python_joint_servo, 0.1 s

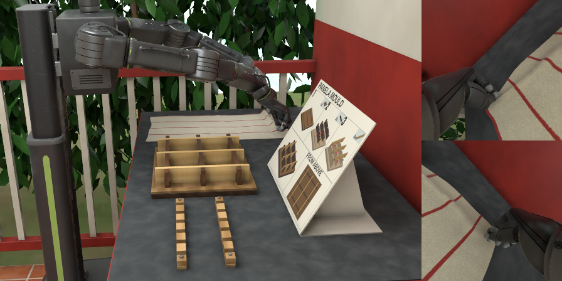R joints 79 -2 -107 46 57 -49 66, 671 31 828, 0 0 -100, 100 4 0, 0, tips 9 41 104, 18 40 105, 4 54 105, -11 42 102, -23 42 92. L joints 83 32 -113 55 81 -29 31, 697 258 826, 1 0 -100, -100 10 -1, 0, tips 12 -41 101, 17 -40 104, 4 -42 104, -11 -39 103, -23 -40 92. Torso joints 712. Base. Camera 168 -1625 1392, 15 93 -34, 99 -16 -1
right.servo_j([1.372, -0.029, -1.863, 0.803, 0.995, -0.853, 1.146])
right.gripper.move(0.000)
right.move_thumb(0.009, 0.041, 0.104)
right.move_index(0.018, 0.040, 0.105)
right.move_middle(0.004, 0.054, 0.105)
right.move_ring(-0.011, 0.042, 0.102)
right.move_little(-0.023, 0.042, 0.092)
left.servo_j([1.442, 0.561, -1.974, 0.961, 1.409, -0.509, 0.536])
left.gripper.move(0.000)
left.move_thumb(0.012, -0.041, 0.101)
left.move_index(0.017, -0.040, 0.104)
left.move_middle(0.004, -0.042, 0.104)
left.move_ring(-0.011, -0.039, 0.103)
left.move_little(-0.023, -0.040, 0.092)
torso.move(0.712)
base.move(0.000, 0.000, 0.000)

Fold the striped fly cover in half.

right.servo_j([1.355, -0.044, -1.859, 0.766, 0.996, -0.838, 1.129])
right.move_thumb(0.013, 0.037, 0.105)
right.move_index(0.017, 0.042, 0.105)
right.move_middle(0.004, 0.049, 0.105)
right.move_little(-0.023, 0.044, 0.092)
left.servo_j([1.421, 0.546, -1.963, 0.925, 1.427, -0.502, 0.505])
left.move_thumb(0.015, -0.053, 0.094)
left.move_index(0.017, -0.030, 0.099)
left.move_middle(0.004, -0.039, 0.102)
left.move_ring(-0.011, -0.039, 0.102)
